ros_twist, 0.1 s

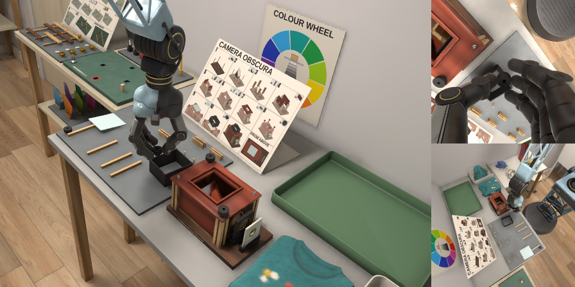R 555 -145 177, 0 1 -100, -68 73 1, 21, tips 0 -21 175, 30 16 176, 0 23 178, -30 14 177. Camera 55 -749 768, 62 52 -59, 69 -72 10

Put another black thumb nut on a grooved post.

twist: {linear: {x: 0.016, y: -0.193, z: -0.014}, angular: {x: -0.01, y: -0.03, z: 1.10}}
gripper: {position: 0.006}
thumb: {thumb_x: 0.000, thumb_y: 0.000, thumb_z: 0.000}
index: {index_x: 0.000, index_y: 0.000, index_z: 0.000}
middle: {middle_x: 0.000, middle_y: 0.000, middle_z: 0.000}
ring: {ring_x: 0.000, ring_y: 0.000, ring_z: 0.000}
